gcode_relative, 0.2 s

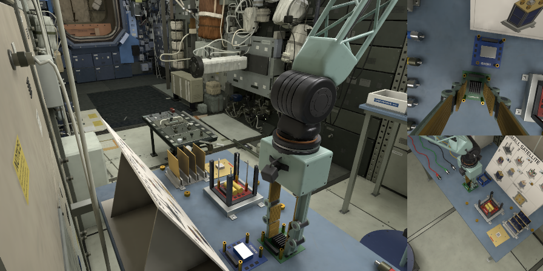R 871 -70 849, 0 0 -100, 0 -100 0, 47. Camera 1262 250 1327, -45 -79 -42, -87 50 -1

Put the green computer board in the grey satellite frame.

G91 G1 X0.0 Y0.0 Z0.3 A0.0 B0.0 C0.0 S20.5
